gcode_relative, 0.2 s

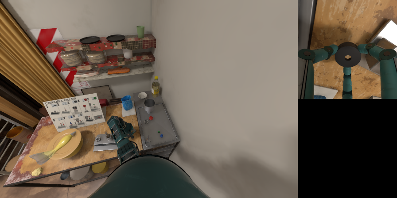R 457 175 891, 0 0 -100, -12 99 0, 47, tips 0 -30 152, 28 16 152, -28 16 152. Base. Head 0 48. Camera 108 0 1733, 67 0 -74, 0 -100 0

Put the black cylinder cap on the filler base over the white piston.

G91 G1 X0.1 Y-0.4 Z2.5 A0.0 B0.0 C0.0 S32.4
